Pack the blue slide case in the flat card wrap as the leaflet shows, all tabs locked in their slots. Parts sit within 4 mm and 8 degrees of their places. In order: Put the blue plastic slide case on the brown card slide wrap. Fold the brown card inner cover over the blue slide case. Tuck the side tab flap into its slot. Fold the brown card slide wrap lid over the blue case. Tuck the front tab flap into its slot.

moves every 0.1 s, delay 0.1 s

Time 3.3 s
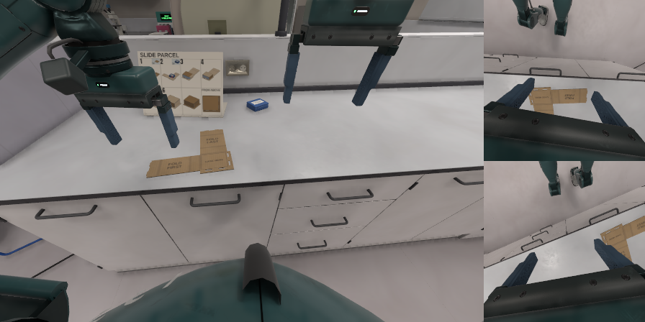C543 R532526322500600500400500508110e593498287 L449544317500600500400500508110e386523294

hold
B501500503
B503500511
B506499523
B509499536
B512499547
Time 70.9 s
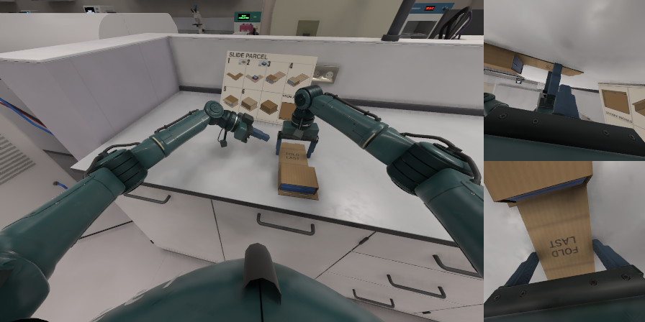C543 R547600368500600500401500516103e583553303 L524586376588547504496500600000e432565313

R500496500505500499500
R500494499508500499500
R499494499509500498500
R500493499511500498500
R500493499512500498500
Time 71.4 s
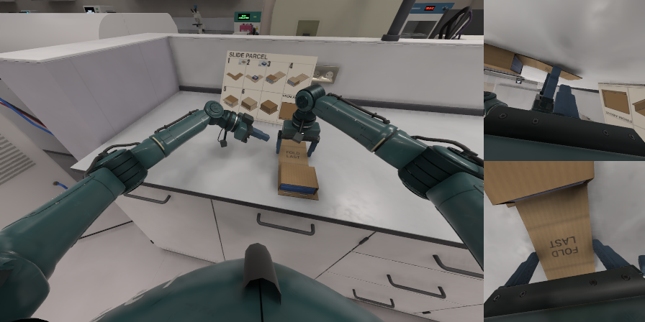C543 R547597368503599514401501517103e589554300 L524586376588547504496500600000e432565313

R500492499512500498500
R500492498513500498500
R499491498514500498500
R499490497515500498500
R499490497515499498500
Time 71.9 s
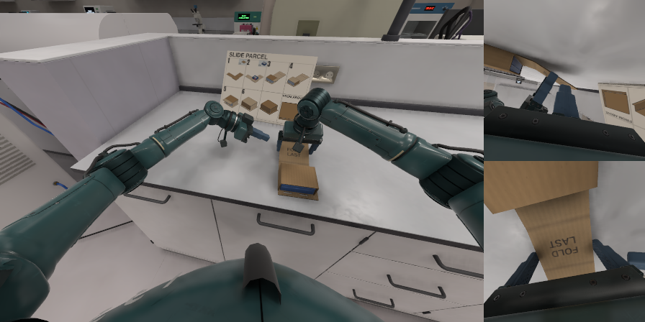C543 R547593367507592538401500517103e597555295 L524586376588547504496500600000e432565313

R500491496514500497500
R500492496514500497500 L503501503
R499492496514500497500 L506502506
R499492496513500498500 L509502508
R499493495513500498500e509499493 L512501508
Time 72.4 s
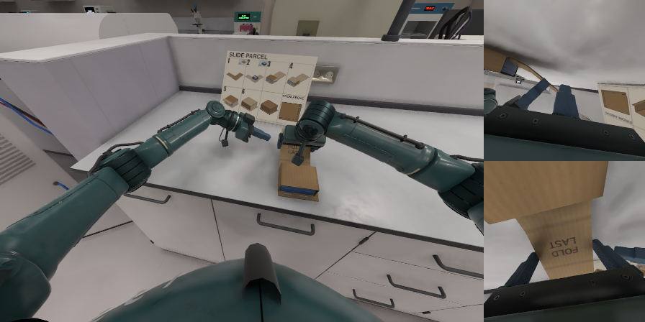C543 R547588365510581558401500517103e602556292 L525586377588547504496500600000e434564313

R499494495511500498500 L515500507500499500500
R499494496510500498500 L518499505
R500496497508500498500 L518499503
R500498497507500498500 L519497501
R499498498504499499500 L518496499
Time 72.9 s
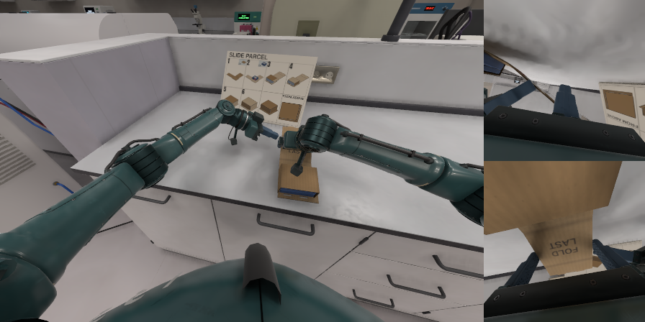C543 R546586363513569571401500517103e605557289 L534587380588547504496500600000e444562314

L518495498500499500500
L515496497
L514497496
L511498496
R499500500 L511498496
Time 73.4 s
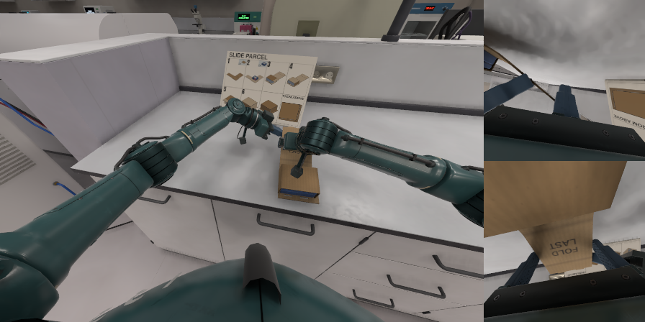C543 R547586363513567573402500518103e606557288 L541585379588548505494500600000e450561315

L510498496
hold
hold
hold
L502502495
L499504495
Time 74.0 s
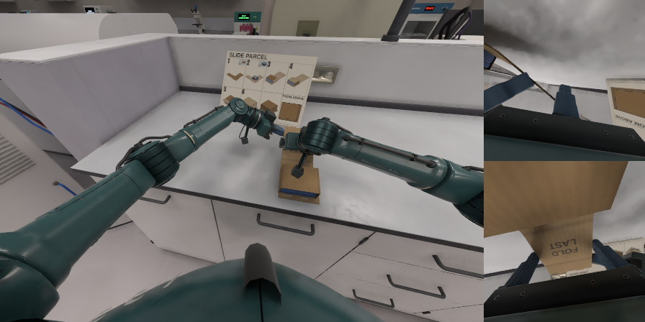C543 R547586363514567573402501518103e606557288 L542584379588547506494500600000e451561314

L500506494
L503507494
L506506493
R497497503502499500500 L507505492
L507503493
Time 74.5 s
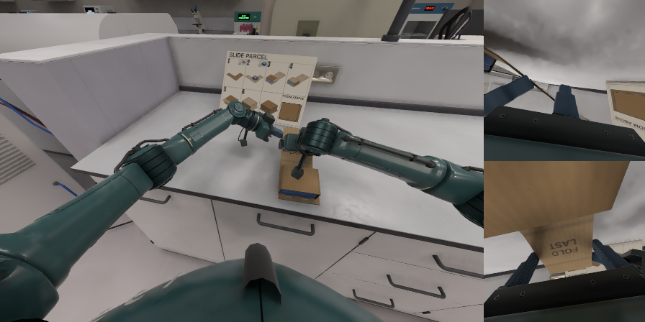C543 R547586362514568572402501518103e606557288 L542586378588547506493500600000e449562314

hold
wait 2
L500501497
L495500499
R497497502 L493502500
L494504500
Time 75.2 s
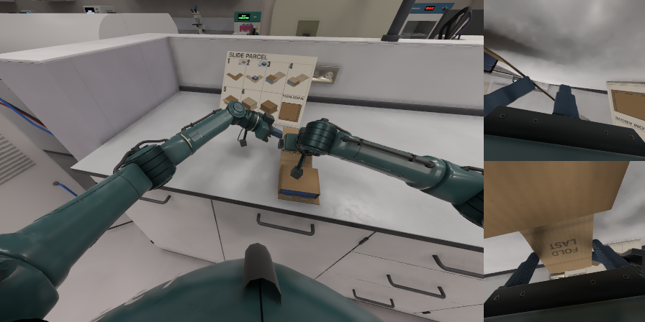C543 R546586362513568573401501517103e606557288 L540586378588547505494500600000e448563314

L498507499
L502507498
L506505497
L509502497
L508501498e502497500
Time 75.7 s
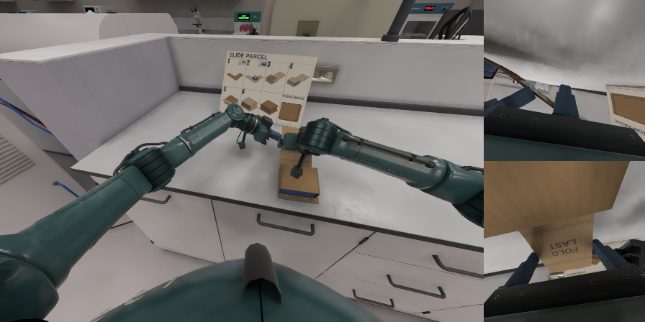C543 R546586363513567573401500517103e606557288 L541589377588547505495500600000e448564314

L505500499
hold
hold
hold
L501500500
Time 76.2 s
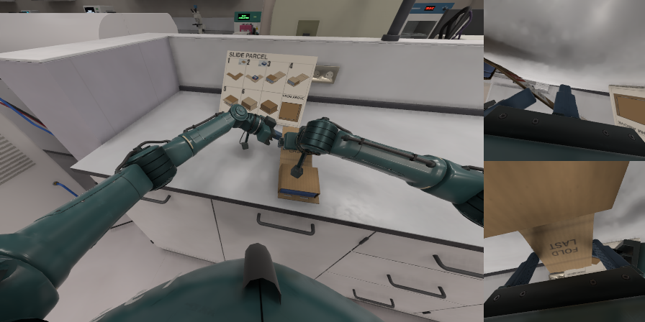C543 R546585363513567573401500517103e606557288 L543589376588547505495500600000e449563314

hold
R499501500500500500507
hold
hold
L500500500
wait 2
R500496497
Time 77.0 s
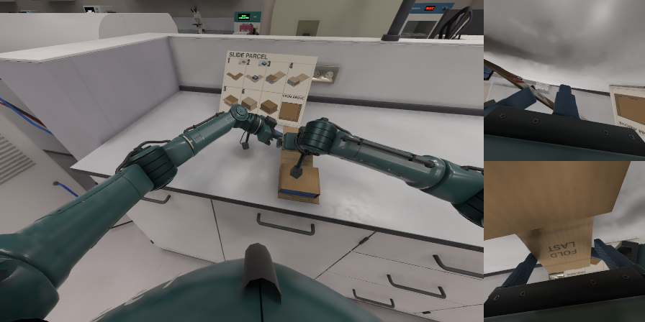C543 R546585363513567573401500517110e606557288 L543588376588547505495500600000e449563314

R500491493
R498487487
R497488484
R498493489
hold
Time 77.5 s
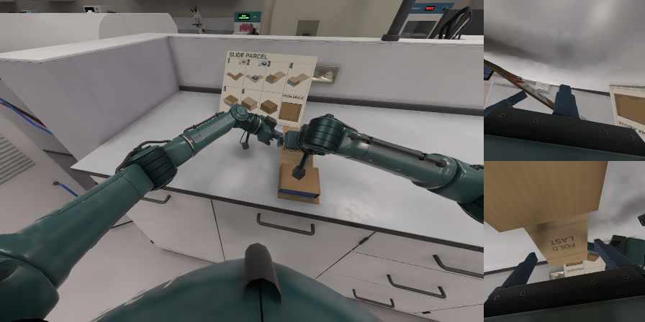C543 R545580357513567573401500517110e607555288 L543588376588547505495500600000e449563314

R500500500
hold
R499499499500500500460
R499498494500500500460
R499496488501500500460
R499496483501500500460
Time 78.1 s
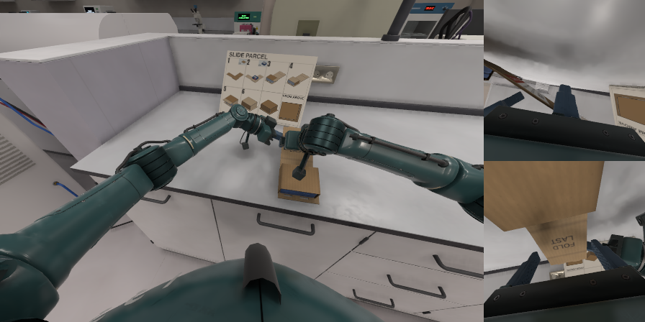C543 R545580356513567573401500517095e607555288 L543589376588547505495500600000e449563314

R497497479501500500460e504497497
R497498476501500499460
R498499474502500499468
R498501472
R498502471501500500500
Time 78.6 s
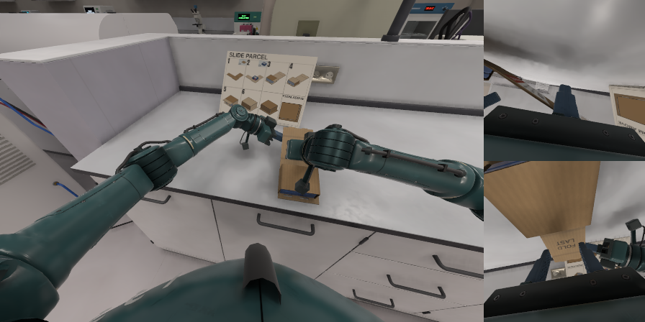C543 R544579345513565575401501517050e609555286 L543589376588547505495500600000e449563314

R498504472502500500500
R499507474
R499509476501500500500
R499510479501500499500e501506498
R499511484e499504499
